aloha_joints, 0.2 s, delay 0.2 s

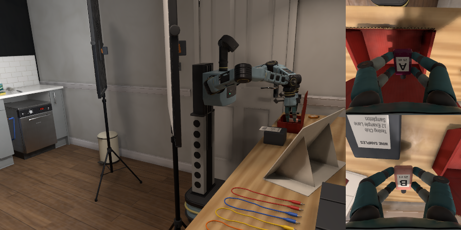R joints 116 30 -119 92 107 -70 -41, 533 -130 953, 13 1 -99, -9 100 0, 32, tips 19 -24 130, 19 25 130, -19 25 131, -19 -24 131. L joints 108 35 -112 94 -76 78 145, 498 144 930, 0 1 -100, 0 100 1, 32, tips 19 22 131, 19 -26 131, -19 -25 131, -19 24 131. Torso joints 655. Base. Camera 742 -1769 1392, -52 82 -25, 85 53 -4
[1.888, 0.611, -1.951, 1.646, -1.326, 1.369, 2.533, 0.29, 0.019, 0.022, 0.131, 0.019, -0.026, 0.131, -0.019, -0.025, 0.131, -0.019, 0.024, 0.131, 2.023, 0.526, -2.077, 1.598, 1.861, -1.226, -0.708, 0.29, 0.019, -0.024, 0.130, 0.019, 0.025, 0.130, -0.019, 0.025, 0.131, -0.019, -0.024, 0.131, 0.655, 0.000, 0.000, 0.000]

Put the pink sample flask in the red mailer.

[1.790, 0.591, -1.997, 1.637, -1.406, 1.262, 2.555, 0.16, 0.019, 0.009, 0.126, 0.019, -0.004, 0.124, -0.019, -0.004, 0.124, -0.019, 0.006, 0.124, 2.063, 0.515, -2.068, 1.726, 1.851, -1.223, -0.497, 0.16, 0.019, -0.012, 0.127, 0.019, 0.006, 0.124, -0.019, 0.005, 0.124, -0.019, -0.004, 0.123, 0.655, 0.000, 0.000, 0.000]
